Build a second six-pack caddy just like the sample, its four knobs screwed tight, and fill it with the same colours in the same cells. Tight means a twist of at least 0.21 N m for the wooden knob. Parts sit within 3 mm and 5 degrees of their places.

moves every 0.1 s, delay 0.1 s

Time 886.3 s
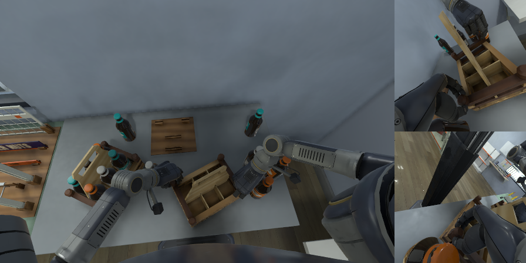C560 R542685293499600500425499434019t515526624i523560625m506561626r490542557l478541551e610592276 L476686301501600500420500440020t515472624i524437626m506437625r490457556l478458551e420622219 E494560

R500499498500515499500
R500499498500515499500r499501499
R500500498500515500500
R500499498500515500500
R501499498500514500500
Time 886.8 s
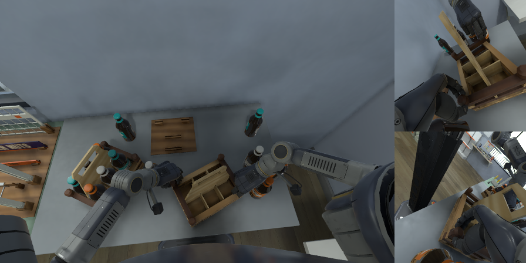C560 R542685293499600500408499461019t514526624i523560625m506561626r490543556l478541551e614592265 L476685301501600500420500440020t515472624i524437626m506437625r490457556l478458551e420623219 E494560

R500499499500514500500
R500499499500515499500 Lt502488497i499510496m500504498
R500499498500515499500e504497486 Lt502486496i498511496
R501499498500515500500e504496486 Lt502488497i498510497
R501499499501515500500 Lt502486497i498511497
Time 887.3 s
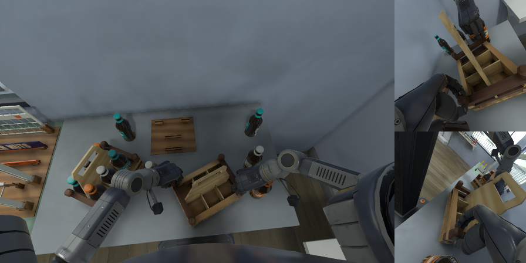C560 R542685293499600500401499488019t515526624i523560625m506561626r490543556l478542551e615592256 L476685301500600500420500440019t515472624i524437625m506438625r490457556l478458551e420623219 E494560

R500499499501515499500 Lt502485496i498512496m500505498
R500499499500515499500 Lt502484496
R500500499500515500500 Lt502489497i498510497m500503499
R500499499500515500500t502514496i499493498r500501500 Lt502488497i498511497m500504499
R501499498500515500500t501513497i500494498m499491496 Lt502489497i498510497m500503499
